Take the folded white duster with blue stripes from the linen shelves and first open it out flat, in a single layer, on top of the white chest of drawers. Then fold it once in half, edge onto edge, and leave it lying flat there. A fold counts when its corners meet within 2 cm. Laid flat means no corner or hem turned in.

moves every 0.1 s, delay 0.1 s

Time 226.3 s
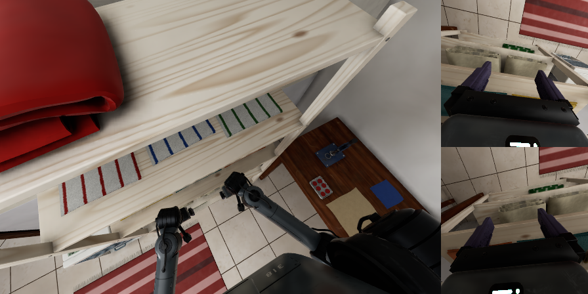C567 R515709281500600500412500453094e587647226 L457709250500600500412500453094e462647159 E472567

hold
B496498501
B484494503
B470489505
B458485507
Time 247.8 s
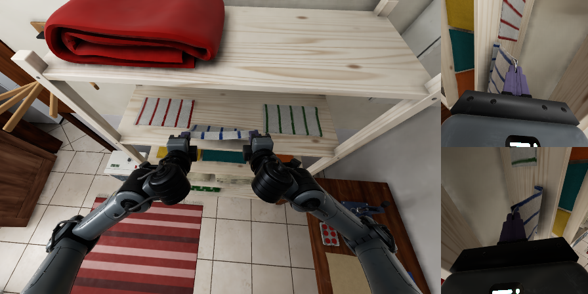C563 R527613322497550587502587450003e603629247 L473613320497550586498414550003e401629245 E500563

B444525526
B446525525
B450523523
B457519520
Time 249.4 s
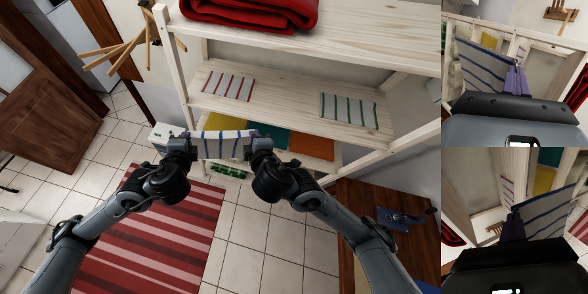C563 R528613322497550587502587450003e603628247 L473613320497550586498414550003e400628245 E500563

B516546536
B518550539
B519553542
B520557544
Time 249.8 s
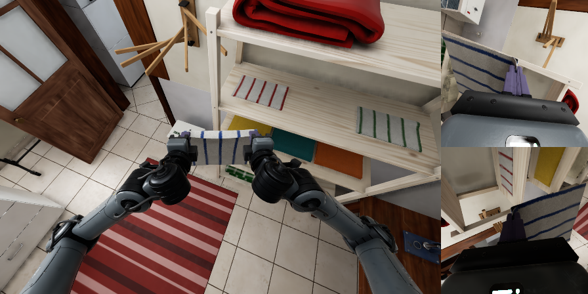C563 R527613322497550587502587450003e603628247 L473613320497550586498414550003e400628245 E500563

B521560546
B522562548
B522564550
B523566552
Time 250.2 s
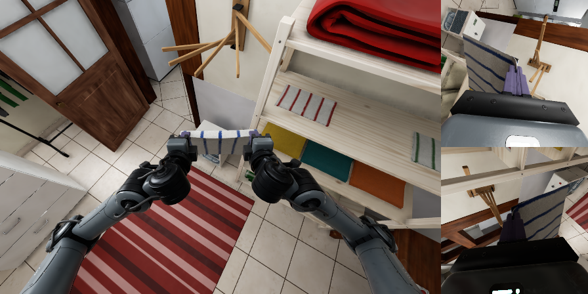C563 R528613322498550587502587450003e598628250 L473613320497550586498414550003e396629245 E500563

B523568552
B523569553
B523569553
B524568553
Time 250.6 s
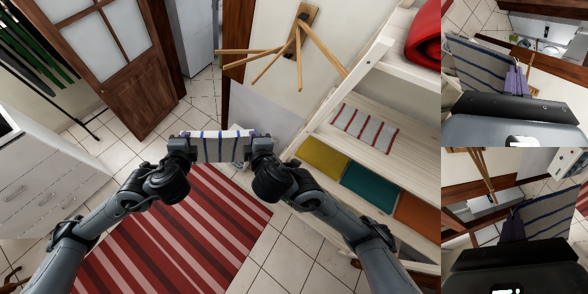C563 R528613322498550587502587450003e603628247 L473613320497550586498414550003e400629245 E500563

B524568553
B523567553
B522566552
B522565550
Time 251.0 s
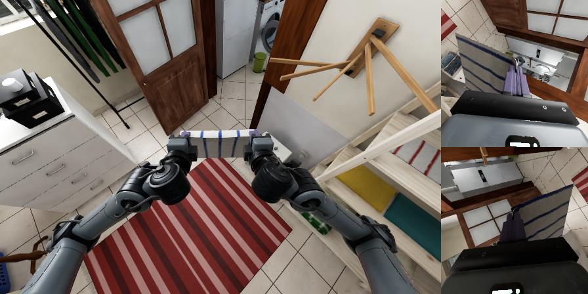C563 R527613322498550587502587450003e598628250 L473613320497550586498414550003e396629245 E500563

B522562548
B521559546
B520556544
B519553541
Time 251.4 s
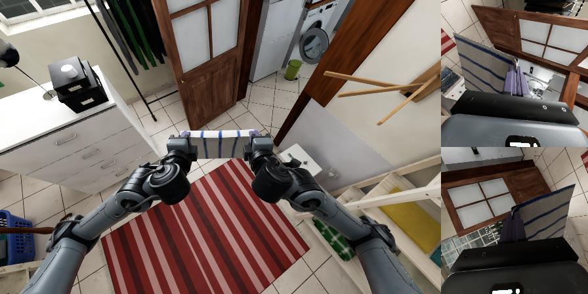C563 R527613322498550587502587450003e599628249 L473613320497550586498414550003e397629245 E500563

B518550538
B517546536
B515541532
B513537529
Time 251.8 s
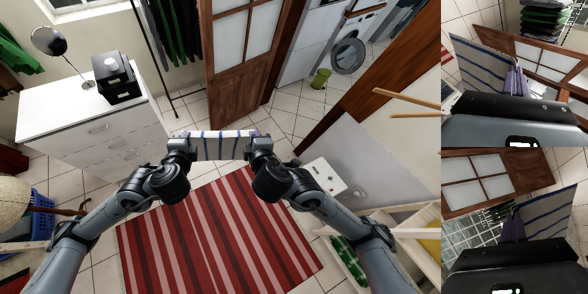C563 R527613322498550587502587450003e603628247 L473613320497550586499414550003e401629245 E500563

B512532525
B510527521
B508522517
B506516513
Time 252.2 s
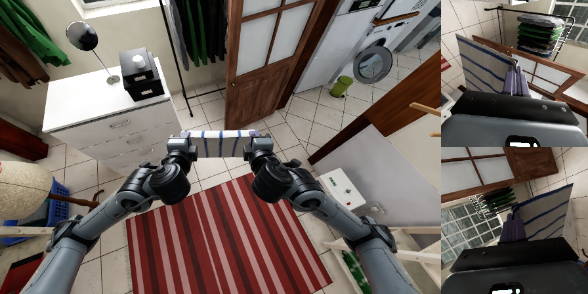C563 R527613322498550587502587450003e602628248 L473613320497550586498413550003e399629245 E500563

B505511509
B503506505
B502502502
B505501502
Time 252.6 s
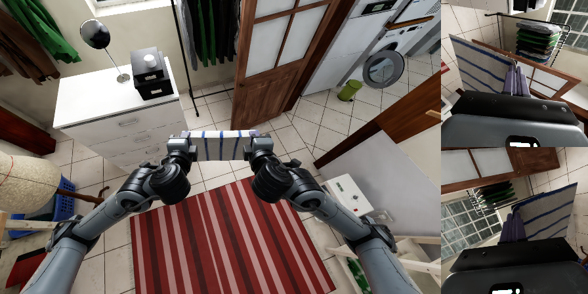C563 R527613322497550587502587450003e603628247 L473613320497550586499414550003e401628245 E500563

B510503505
B516506508
B522509511
B527511513
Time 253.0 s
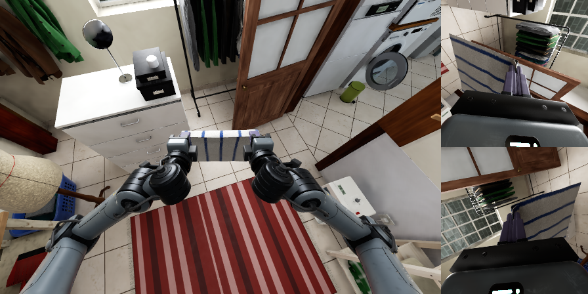C563 R528613322497550587502587450003e603628247 L473613320497550586498414550003e400628246 E500563

B532512515
B536513518
B541515520
B545517522
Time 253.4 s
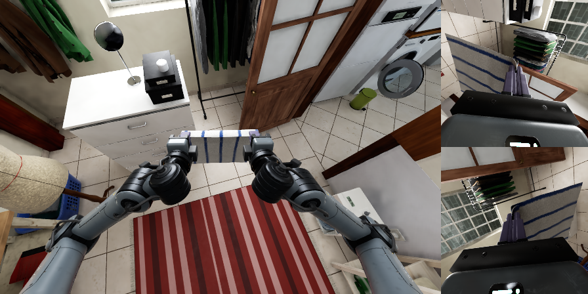C563 R528613322497550587502587450003e602628250 L473613320497550586498414550003e399628247 E500563

B549519524
B553521526
B556522528
B559523529
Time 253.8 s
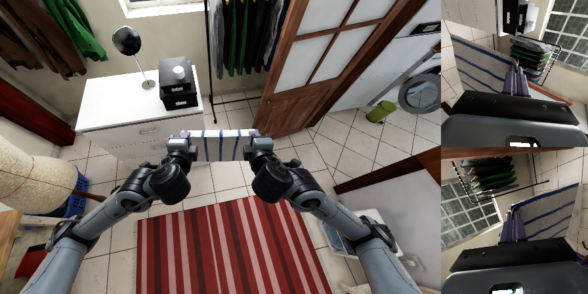C563 R528613322497550587502587450003e603628247 L473613320497550586498414550003e400628246 E500563

B561523530
B563524531
B565526532
B566526533
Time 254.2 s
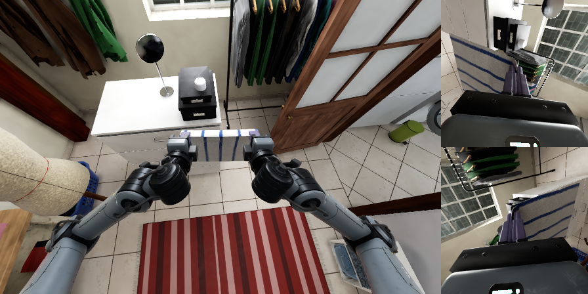C563 R528613322497550587502587450003e603628247 L473613320497550586498414550003e400628245 E500563

B567526534
B568527534
B568527533
B567526533
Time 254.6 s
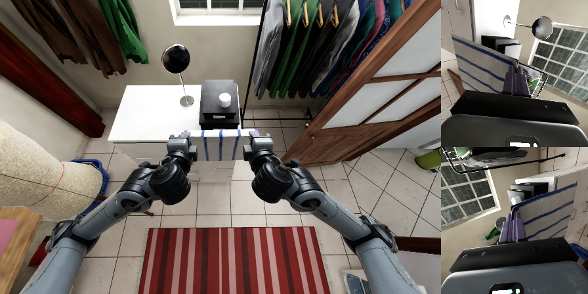C563 R528613322498550587502587450003e603628247 L473613320497550586498414550003e400628245 E500563

B566526533
B565526532
B563525531
B561523530
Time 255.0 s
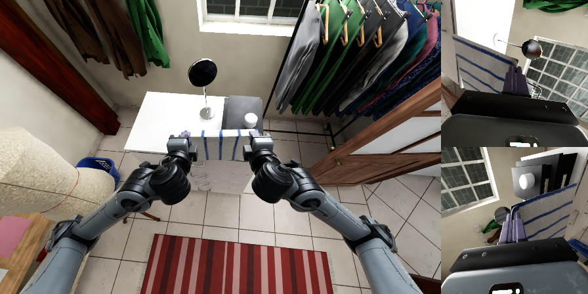C563 R527613322497550587502587450003e603628247 L473613320497550586498413550003e400628245 E500563

B558522529
B555521528
B552520526
B548519524
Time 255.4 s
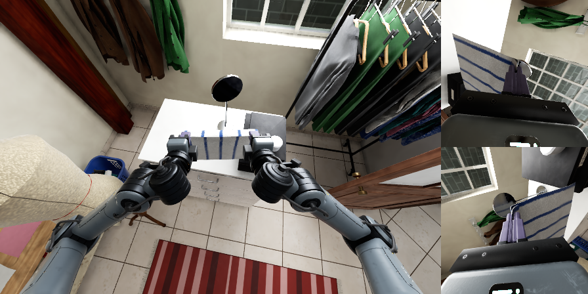C563 R527613322497550587502587450003e603628247 L473613320497550586498413550003e400628245 E500563

B544517522
B540515519
B536513517
B524506515
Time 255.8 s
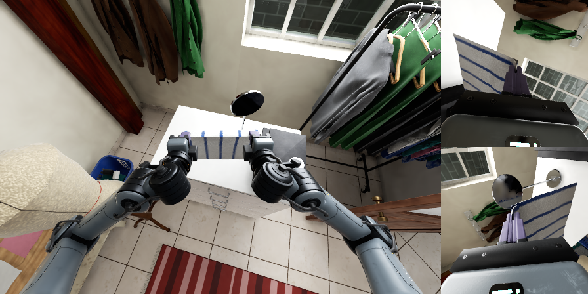C563 R527613322497550587502587450003e603628247 L473613320497550586498414550003e400628245 E500563

B509500513
R502502497500500500500 B499499510
B498500508
R499499501 B499500505
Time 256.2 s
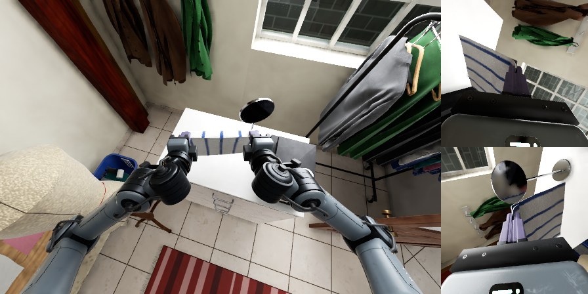C563 R528614322497550587502587450003e604628247 L473613320497550586498414550003e400628245 E500563

hold
hold
hold
hold
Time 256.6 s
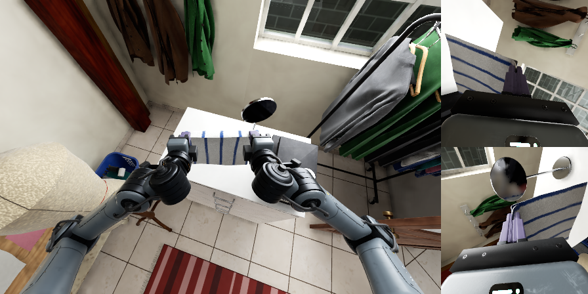C563 R527613322497550587502587450003e603628247 L473613320497550586498414550003e400628245 E500563

hold
hold
hold
hold
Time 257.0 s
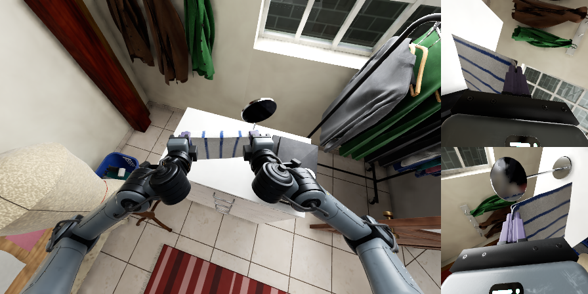C563 R527613322497550587502587450003e603628247 L473613320497550586498414550003e400628245 E500563

hold
hold
hold
hold
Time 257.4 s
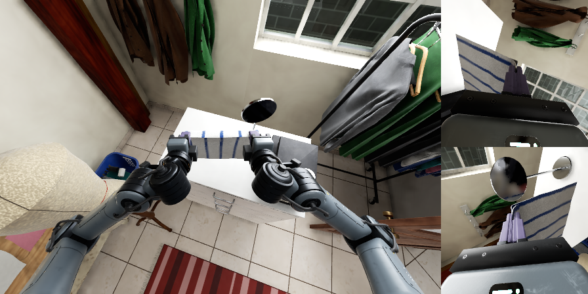C563 R527613322497550587502587450003e603628247 L473613320497550586498414550003e400628245 E500563

hold
hold
hold
hold
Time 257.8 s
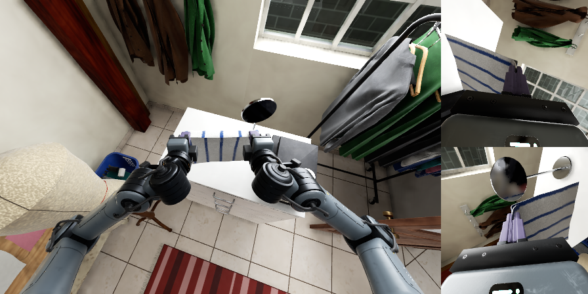C563 R527613322497550587502587450003e603628247 L473613320497550586498414550003e400628245 E500563

hold
hold
hold
hold
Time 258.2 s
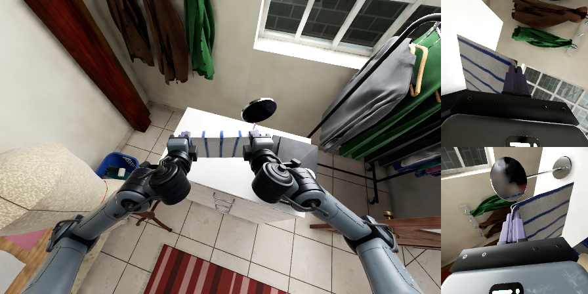C563 R527613322497550587502587450003e603628247 L473613320497550586498414550003e400628245 E500563

hold
hold
hold
hold
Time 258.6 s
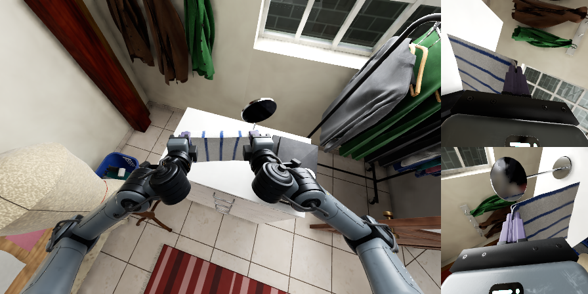C563 R527613322497550587502587450003e603628247 L473613320497550586498414550003e400628245 E500563

hold
hold
hold
hold
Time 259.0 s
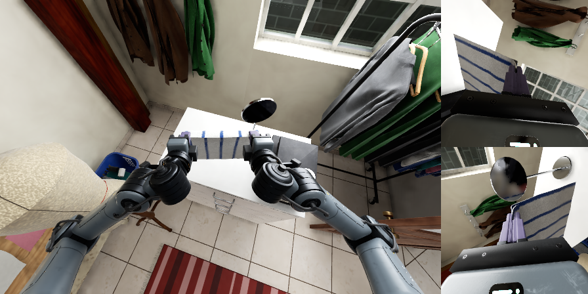C563 R527613322497550587502587450003e603628247 L473613320497550586498414550003e400628245 E500563

R496499509500502500500 L496499511500502500500
R491497518501504499500 L492497524501504500500
R486495528502505499500 L488495536502505499500
R484494534502507499500 L486494544502506499500
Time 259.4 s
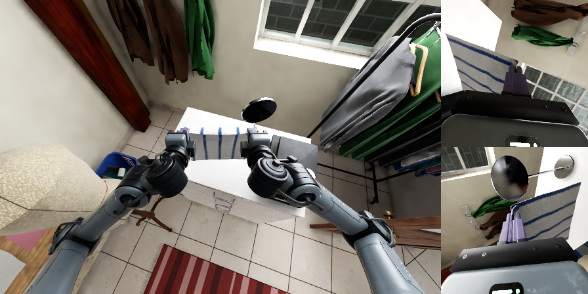C563 R525613327501549587500587451003e600624256 L470612327501550587500413550003e403632242 E500563

R482494536501507499500 L484494547502507499500
R482494536501507499500 L482494548502507499500
R482494535502507499500 L482494547502506499500
R482493536502507499500 L483493547503507499500
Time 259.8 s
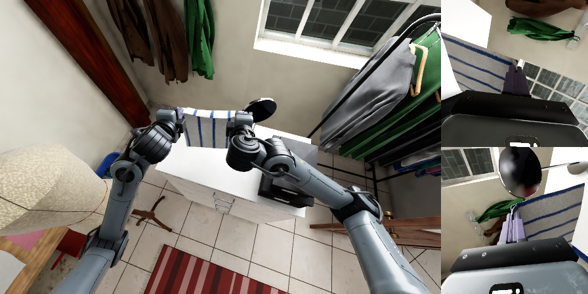C563 R518611341510547588497588453003e592617267 L464610345509548587504412548003e421640240 E500563

R481494536501507500500 L483493548503507499500
R481495535501507500500 L484494547502507499500
R482494535502507499500 L483493547502507499500
R483494535502507499500 L484493547502507499500
